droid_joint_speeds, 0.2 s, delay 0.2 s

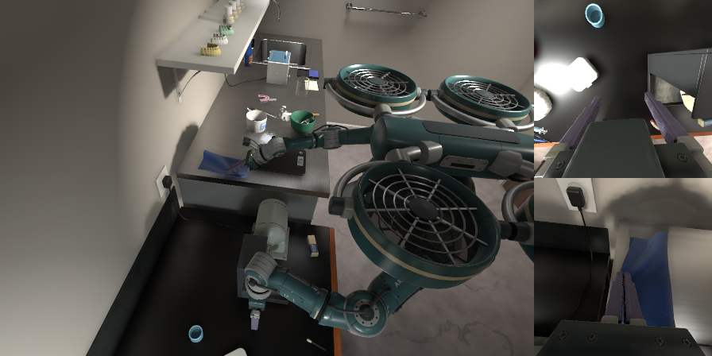R joints 54 29 -54 72 25 -52 -139, 583 -195 937, 77 1 -64, 1 -100 0, 2. L joints 62 47 -62 75 70 -92 23, 397 295 894, 0 0 -100, 0 -100 0, 80. Torso joints 578. Camera 384 592 1694, 4 -71 -70, -99 -12 6

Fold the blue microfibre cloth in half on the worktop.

[-0.04, 0.01, 0.00, 0.09, -0.06, -0.04, 0.07, 0.72, 0.00, 0.00, 0.00, 0.00, 0.00, 0.00, 0.00, 0.00, 0.000]
